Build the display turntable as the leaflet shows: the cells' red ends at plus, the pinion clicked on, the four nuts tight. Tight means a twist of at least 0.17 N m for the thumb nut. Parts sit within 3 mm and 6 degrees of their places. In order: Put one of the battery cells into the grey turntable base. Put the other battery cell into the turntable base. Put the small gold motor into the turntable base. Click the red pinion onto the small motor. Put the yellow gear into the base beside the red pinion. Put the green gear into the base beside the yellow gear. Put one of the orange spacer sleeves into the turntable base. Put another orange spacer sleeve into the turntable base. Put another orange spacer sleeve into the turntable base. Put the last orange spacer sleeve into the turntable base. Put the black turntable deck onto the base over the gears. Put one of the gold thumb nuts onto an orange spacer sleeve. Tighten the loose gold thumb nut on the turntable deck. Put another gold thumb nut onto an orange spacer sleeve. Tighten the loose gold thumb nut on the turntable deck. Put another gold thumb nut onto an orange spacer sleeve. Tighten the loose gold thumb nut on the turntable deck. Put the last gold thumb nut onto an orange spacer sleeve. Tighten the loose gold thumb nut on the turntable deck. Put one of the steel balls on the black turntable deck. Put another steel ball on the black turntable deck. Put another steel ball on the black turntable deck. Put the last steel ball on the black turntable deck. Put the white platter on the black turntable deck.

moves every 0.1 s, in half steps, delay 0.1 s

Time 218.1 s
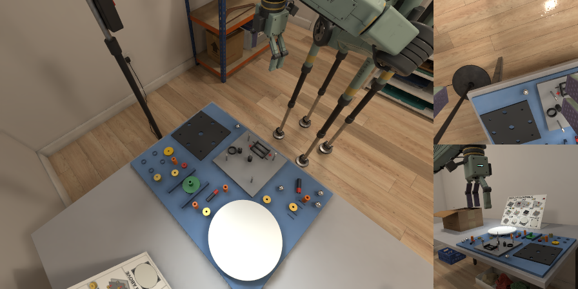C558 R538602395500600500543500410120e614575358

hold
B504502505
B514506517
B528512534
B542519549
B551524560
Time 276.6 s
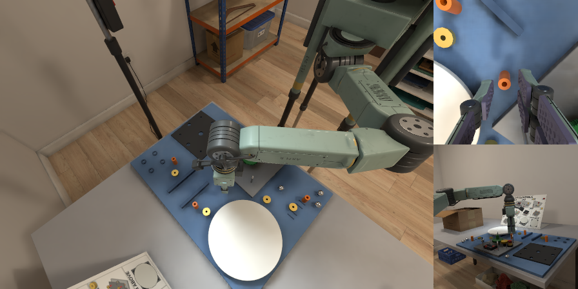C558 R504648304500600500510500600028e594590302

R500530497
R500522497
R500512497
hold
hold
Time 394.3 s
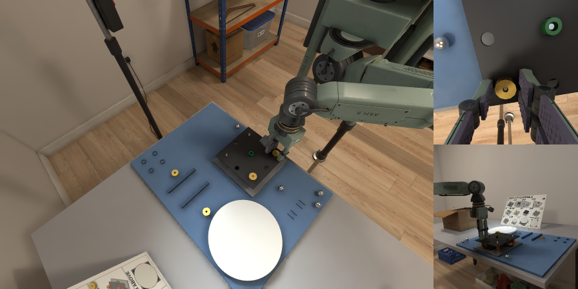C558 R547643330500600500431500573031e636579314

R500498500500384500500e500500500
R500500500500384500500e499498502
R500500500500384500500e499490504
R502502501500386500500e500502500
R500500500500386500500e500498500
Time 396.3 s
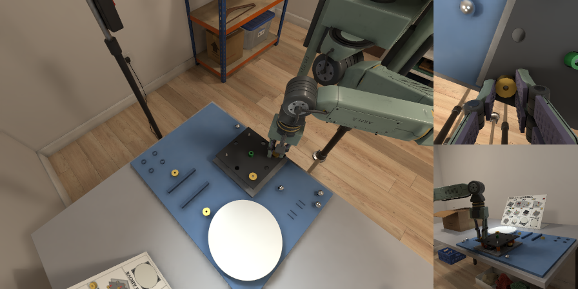C558 R547643330500600500418500557022e634593309

R497498500500610500500e495518493
R497498500500612500500e500504497
R497498500502612501500e498504499
R497498500502610501500e502496501
R497498500502612501500
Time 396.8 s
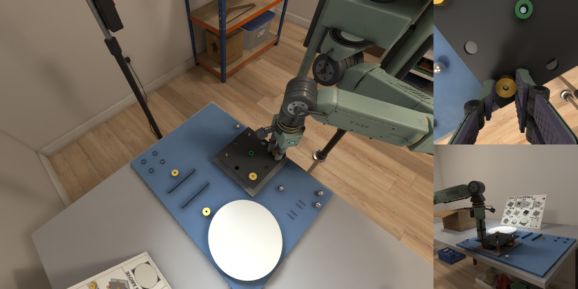C558 R547643330501600500502500600022e634595308

R496498502500614503500e502498501
R497498500502610501500e502496501
R497498500502612501500e500500500
R497498500500612500500e500496500
R499498502500612500500
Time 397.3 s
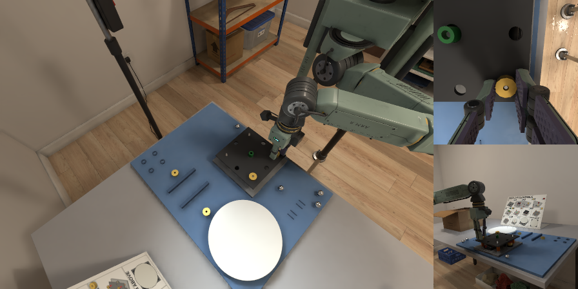C558 R547643329500600500584500554023e634596308

R500498500500614500500e500500500
R500498500502612501500e503496502
R501498498500612500500e502498501
R500500497500612500500e502494501
R500500497498612499500
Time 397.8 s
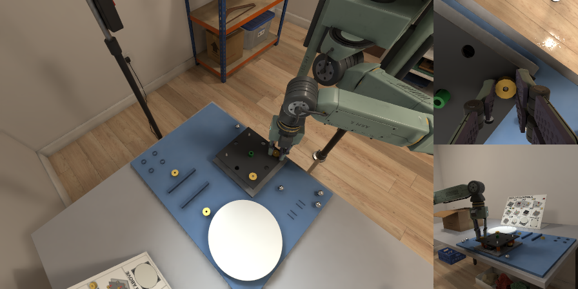C558 R547643329500600501591500459024e634596308

R498500499499612502500e497500500
R500500500499614502500e502498501
R500498497500608500500
R498500499500568500500
R498500499500528500500
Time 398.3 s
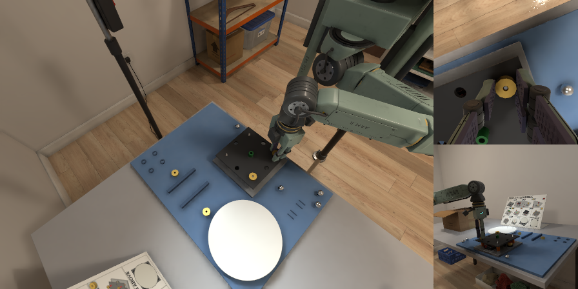C558 R547643330500600501527501404023e633598308

hold
hold
R501500498498530499500
R501500498497556500500
R501500498499546502500
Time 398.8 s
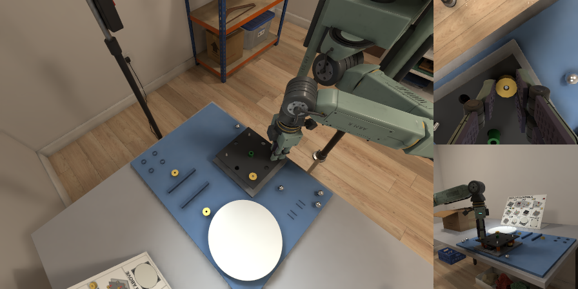C558 R547643330500600500506500400023e633600307

R501500498500518500500
hold
hold
R501500498498500499514
R501500498498500499512
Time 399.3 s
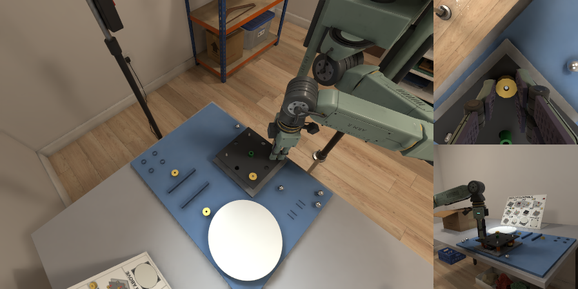C558 R547643330500600500498500400024e632601307

hold
hold
hold
hold
R499494502
R499480502500496500500
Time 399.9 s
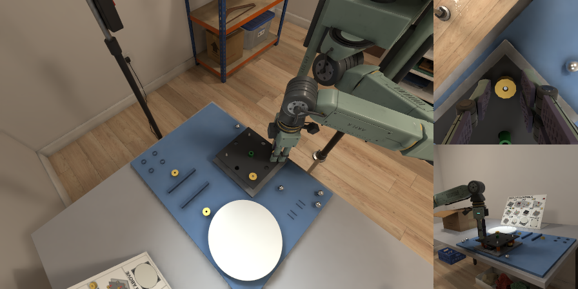C558 R547643330500600500498500400035e632601307

R491468493500480500500
R475460480502458501500
R455470464500436500500e470450496
R434488448500420500500
R417502437500410500500
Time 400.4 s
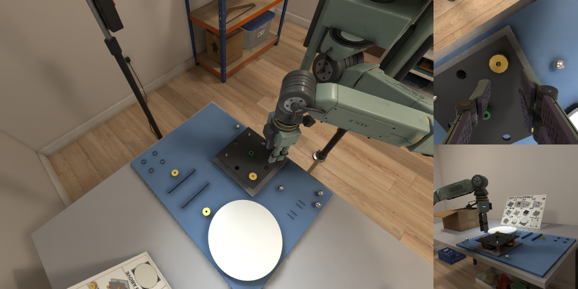C558 R539636323500600500538500407035e626591306

R410508434499408502500
R410506436499410502500
R415502440499410502500
R416502439499412502500
R413504436497408500500
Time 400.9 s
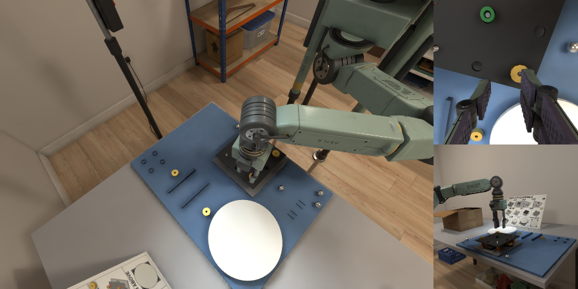C558 R516637307500600501593500464035e606585304

R413506436497410500500
R414506437499410502500
R419514438499412502500
R425526440497412500500
R437542450497416500500
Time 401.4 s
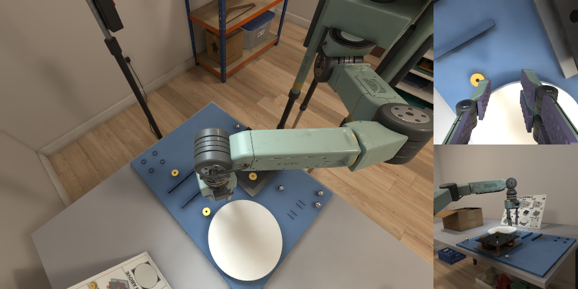C558 R495640291501600501591499541035e584584305

R458556467498424503500
R476558481498442503500
R491550493499468502500
R498532499
R500514500
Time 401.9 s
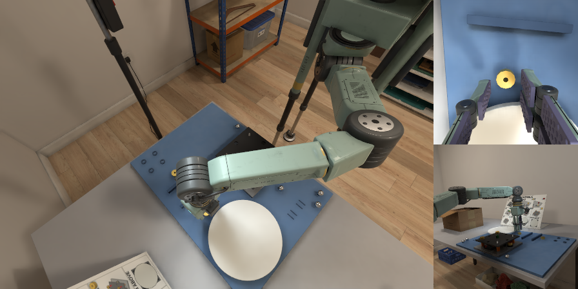C558 R489652286500600501566499575035e577589305

hold
hold
R499510502
R498520503
R498524503
R499520502
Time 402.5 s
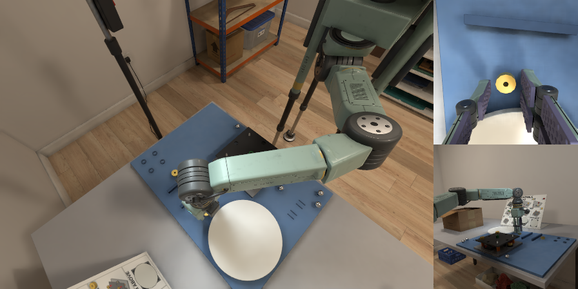C558 R489654286500600500566500575035e577591305

R499512502
hold
hold
hold
R500500500500500500481
hold
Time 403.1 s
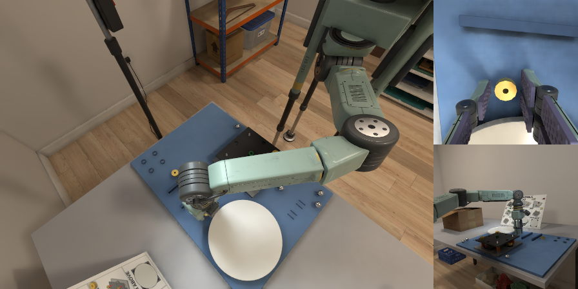C558 R489657286500600500567500575035e577592305

hold
hold
hold
hold
R502492501
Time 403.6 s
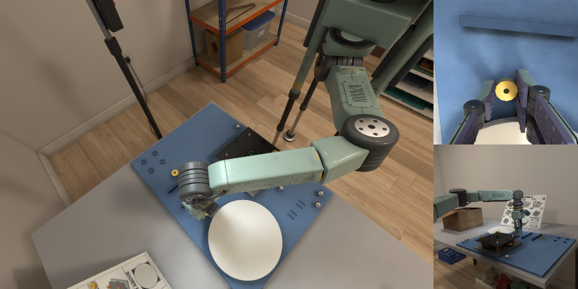C558 R489657286500600500567500575023e577592304

R502476501
R502454501500488500500
R502436501500468500500
R505430507498444499500
R508438519500424500500
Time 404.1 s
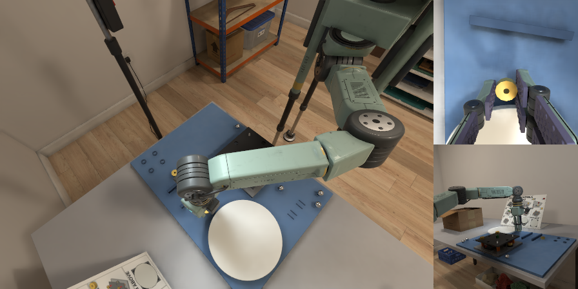C558 R489647287500600500555500583023e578585306

R514454534500410500500
R520474546501406498500
R522488556501406498500e527482501
R524494560500406500500e531500494
R524494560500406500500e531504494
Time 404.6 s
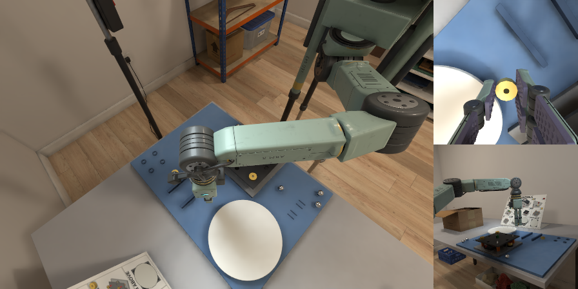C558 R493638297500600500480500598023e584578307

R523492561503406500500e524502496
R520492562503406500500e518502496
R521492560501406498500e517506495
R523492561501404498500e515504497
R524492560500406500500e517494501
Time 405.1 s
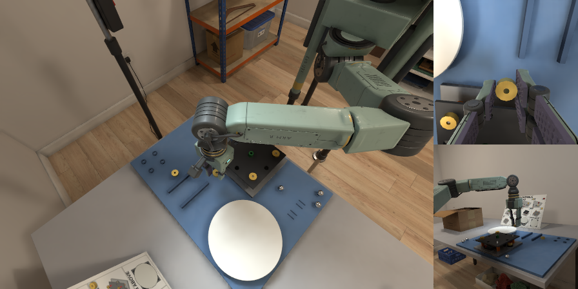C558 R499636313500600500414500551023e589579306

R524492560500404500500e517500498
R525494558503408500500e513498500
R523502554503408500500e509512495
R518512545501412498500e505508497
R511522531501430498500
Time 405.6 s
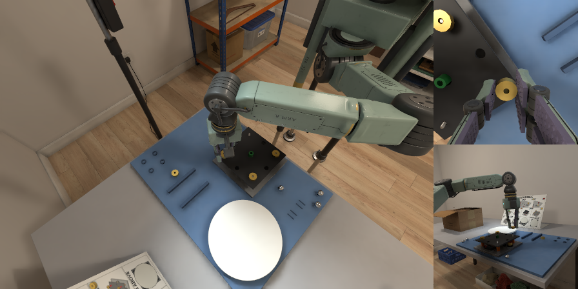C558 R505635328499600500404499472023e593579305

R507526513501454498500
R502520501500476500500
hold
hold
hold
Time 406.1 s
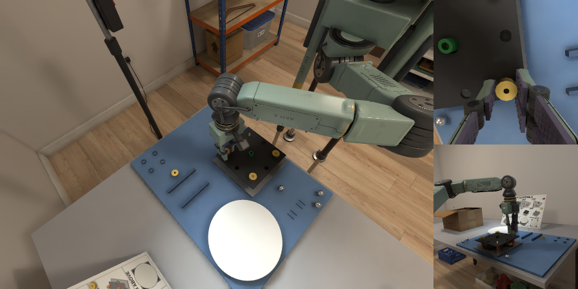C558 R506640330500600500417500445023e593579306

R502506501
R503512502
R503514502
R502512501
R500508500
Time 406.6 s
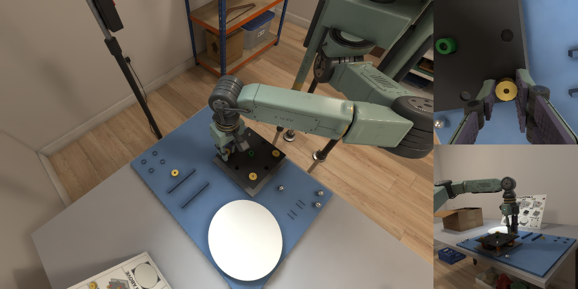C558 R506642331500600500417500445023e593580305

hold
hold
hold
R499502502
R499506502
hold
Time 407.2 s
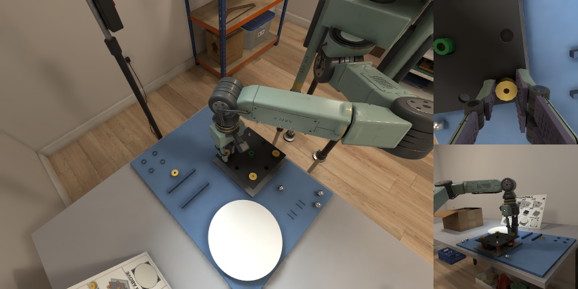C558 R506643331500600500417500445023e593580305

hold
R499502502502542501500
R499502502502586501500
R499504502500610500500
R500504503500610500500
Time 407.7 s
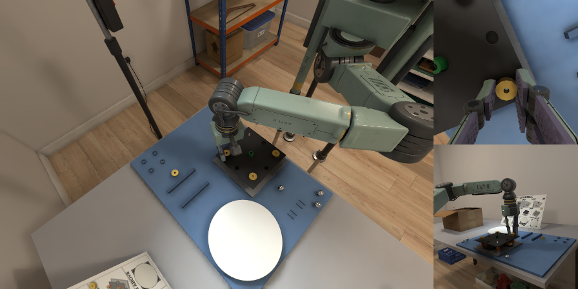C558 R506643331500600500401500489023e593584304

R500504503500612500500e495536491
R500504503501612498500
R500504503501612498500
R500504503503612500500
R500504503503612500500
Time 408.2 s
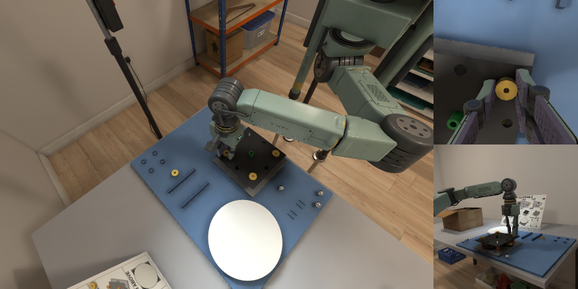C558 R506643331500600499435500576023e591591302

R500504503501612498500
R502504504500612500500e494534495
R502504504500610500500
R500502503501614498500e498508499
R500502503501612498500e502490501
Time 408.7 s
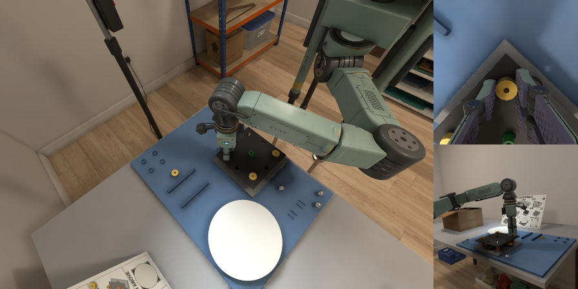C558 R506643331500600499526501596023e590596301

R502502504501612498500
R502502504501610498500
R503502502501612498500e498512499
R503502502501612498500e504490501
R503502502501610498500
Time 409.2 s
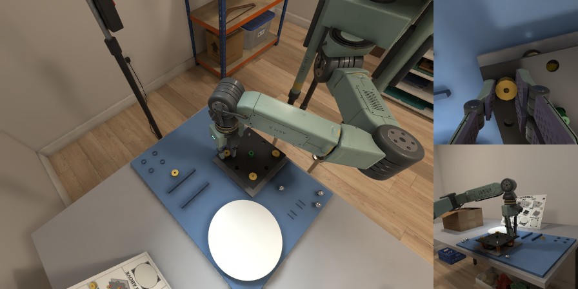C558 R506643331499600500595501532023e591596301

R503502502501610498500
R502502501500612497500
R502502501498610499500e502488501
R502502501500614500500e506482502
R502502501500612500500
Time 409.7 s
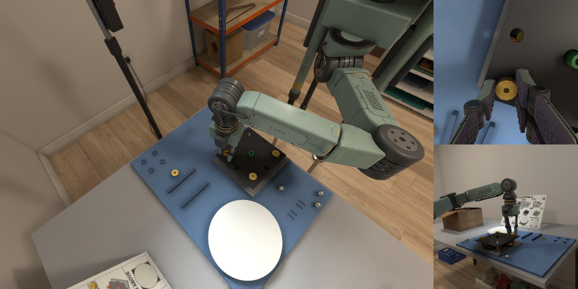C558 R506643331499600500580500440023e591595301

R502502501501612498500
R502502501500612500500
R502502501500612500500
R500502500500604500500
R500502500500568500500
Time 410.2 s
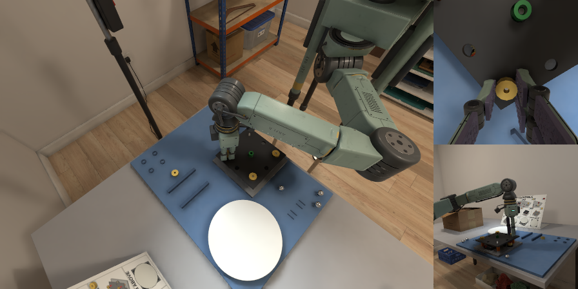C558 R506643331500600500496500400023e590600301

hold
hold
hold
R500502500500478500514
R500502500500454500508
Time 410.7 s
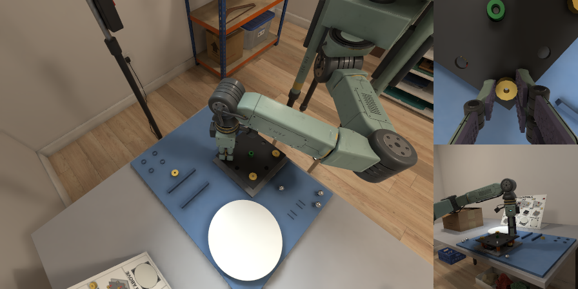C558 R506643331499600500489500401023e590601301

R502502501500424500500
R502500501500402500500
R500498500500388500500
R500498500500386500500
R500500500500386500500
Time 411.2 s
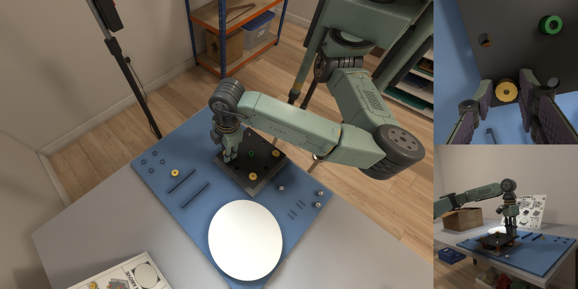C558 R506643331500600500566500425031e591596302

R500500500500386500500
R498500499500388500500
R498500499502386501500
R500500500502388501500
R500498500500388500500
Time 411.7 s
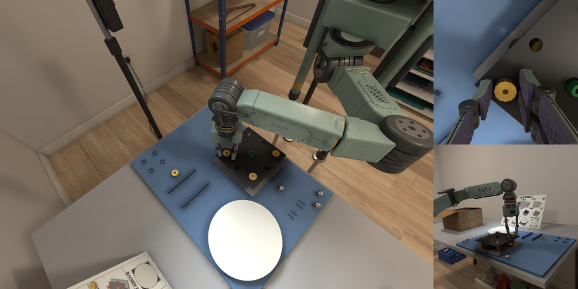C558 R506644331500600500599500515031e592589303

R500500500500386500500
R500500500500390500500
R500500500500386500500
R500500500500388500500
R500500500500388500500
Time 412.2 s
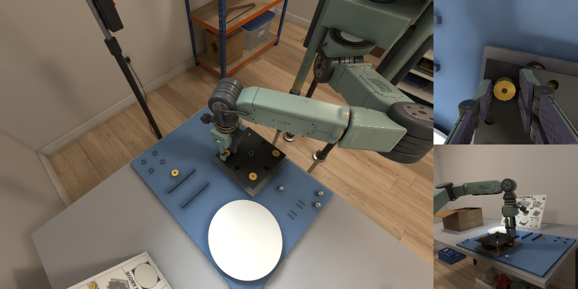C558 R506644331500600500540500592031e593581305

R501500498500388500500e503498500
R501500498500388500500e502506497
R500500500502388501500e501504498
R499500502500390500500e500506497
R499498502500388500500
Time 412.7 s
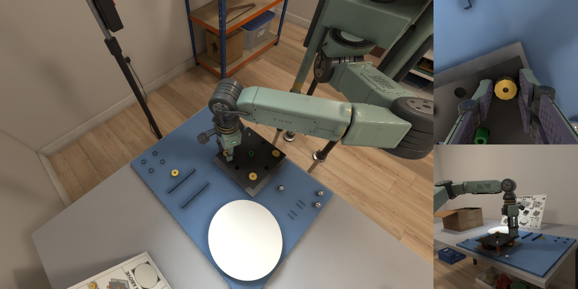C558 R506643331500600500445500584031e593580305

R500500500500388500500e500500500
R500500500500388500500e500502500
R500500500500388500500e499498502
R500500500500388500500e498504499
R500498500500388500500e500500500
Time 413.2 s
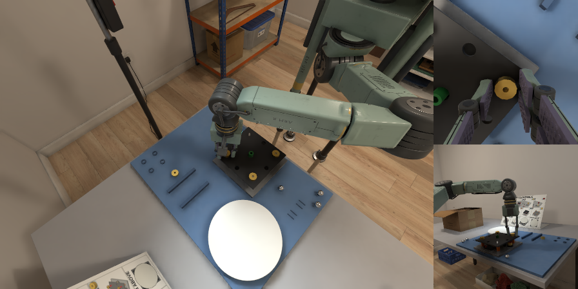C558 R506643331500600500400500499031e593580305

R500500500500390500500
R500500500500386500500
R500500500500394500500e501470511
R500500500500432500500
R500500500500472500500
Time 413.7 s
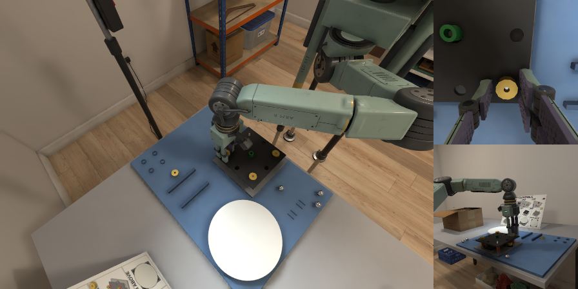C558 R506643331500600500436500423031e593575307

hold
R500500500500500500500
R500500500500502500484
R500500500500506500500
R500500500500518500500
R500500500500552500500
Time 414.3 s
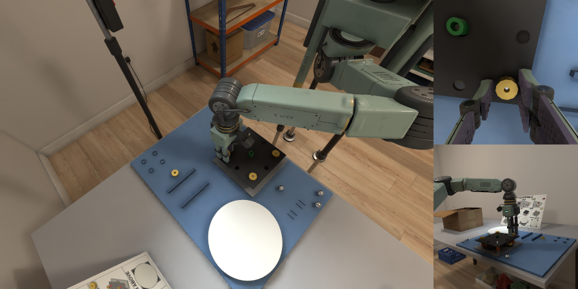C558 R506643331500600500436500423024e593575307

R500500500500590500500
R500500500500610500500
R500500500500614500491
R500500500500614500500
R500500500500614500500e496538489
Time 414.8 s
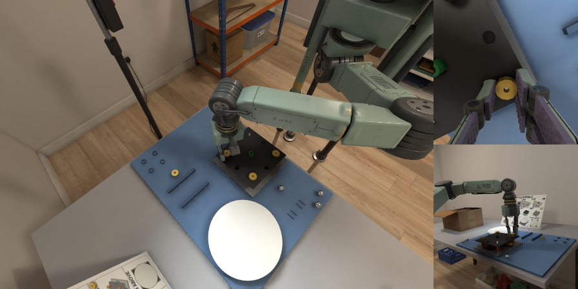C558 R506643331500600500400500496023e593582304

R500500500500614500500
R499500502500614500500
R499500502500616500500
R499500502500616500500
R499500502500616500500
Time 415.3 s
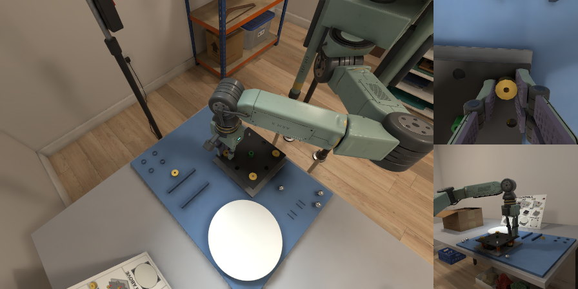C558 R506643331500600500444500583023e592591302

R499500502500616500500e491530495
R499500502500616500500
R499500502500614500500
R500500503500616500500
R500500503500616500500e499492502
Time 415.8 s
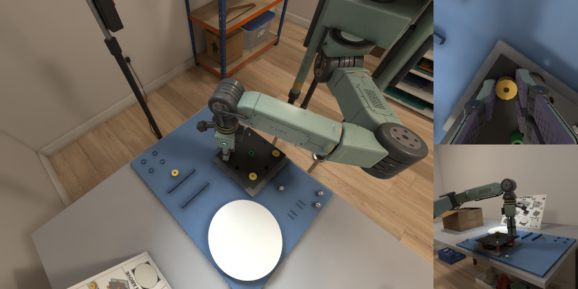C558 R506644331500600500541500591023e591597301

R502500504500614500500
R502500504500616500500
R502500504500616500500e498512499
R502500504500616500500e500486503
R502500504500614500500
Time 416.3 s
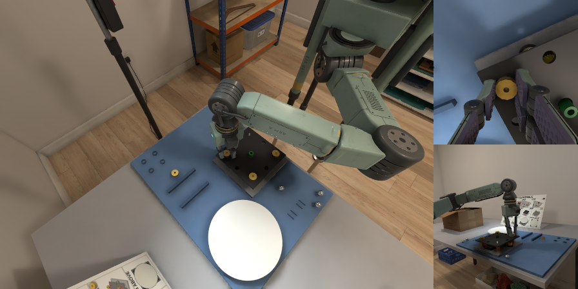C558 R506644330499600500599501513023e591596301

R503500502501616498500
R503500502500616497500e498508499
R503500502500616500500e503486502
R504500501500616500500
R504500501500614497500
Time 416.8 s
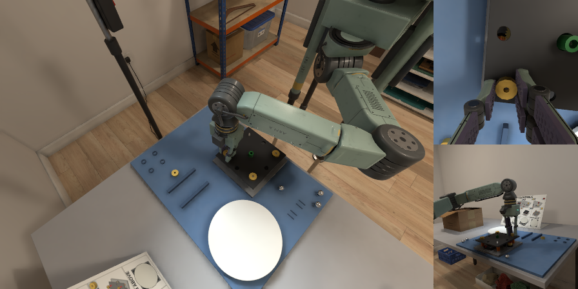C558 R506644331499600500563501423023e591596301

R504500501500616497500
R504500501498608499500
R503498500500570500500
R503498500500530500500
hold
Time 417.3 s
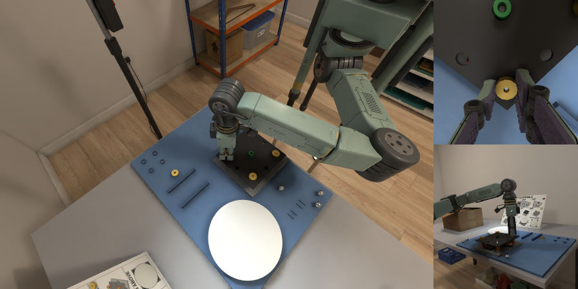C558 R506644331499600500487500401023e590600301

hold
R502500501500476497515
R502500501500450497508
R502500501500420500500
R502500501500400500500
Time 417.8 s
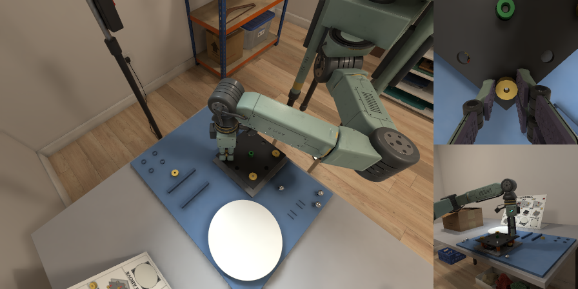C558 R506644331500600500507500400030e590598301

R500500500500388500500
R500500500500388500500
R500500500500386500500
R500498500500388500500
R498498499500388500500
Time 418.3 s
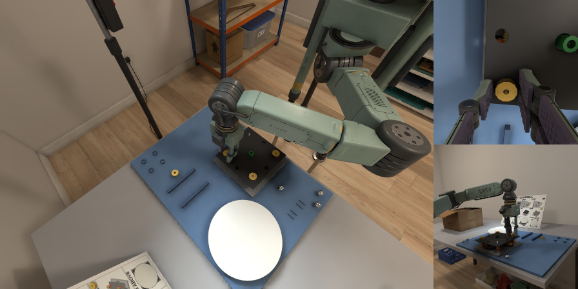C558 R506644331500600500587500450031e591592302

R500500500500388500500
R500500500502388501500
R500500500500386500500
R498500499500388500500
R498500499500388500500
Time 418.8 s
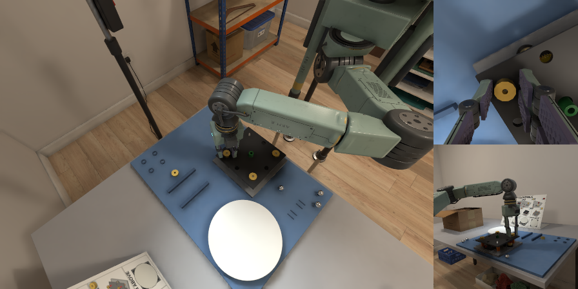C558 R506644331500600500589500546031e592584304

R501500498500388500500
R501498498500388500500e505484504
R500498500500386500500e503498500
R500500500500388500500
R500500500500390500500e501504498
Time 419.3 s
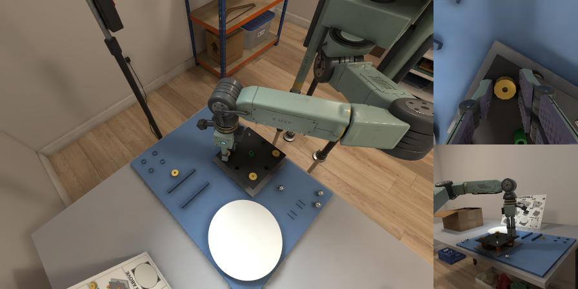C558 R506643331500600500511500599031e593580305

R500498500499386502500e501504498
R500500500500386500500e500500500
R500500500500388500500e500502500
R500500500500390500500
R500500500500388500500e498504499
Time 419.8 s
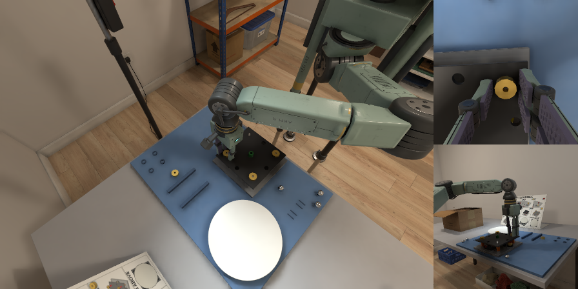C558 R506643331500600500422500563031e593580305

R500500500500388500500e498504499
R499500502500386500500
R500500500500386500500e498504499
R500500500500386500500e500506497
R500502500500388500500
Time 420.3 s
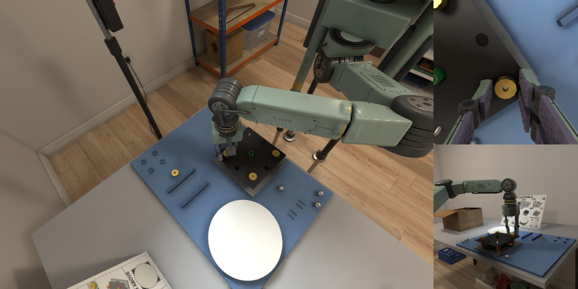C558 R506643331500600500405500470031e593581305

R500502500500394500500
R500498500500430500500
hold
R500500500
hold
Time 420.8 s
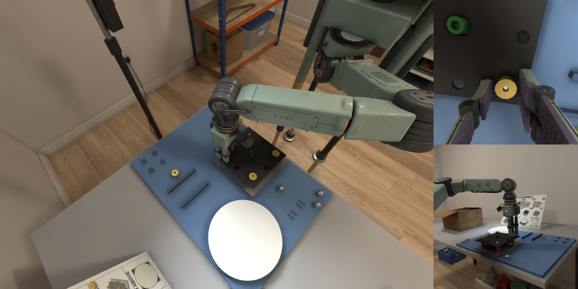C558 R506643331500600500439500421031e593576307

R500500500500502500484
R500500500500506500500
R501502498500516500500
R502502501500554500500
R500502500500590500500e497536488
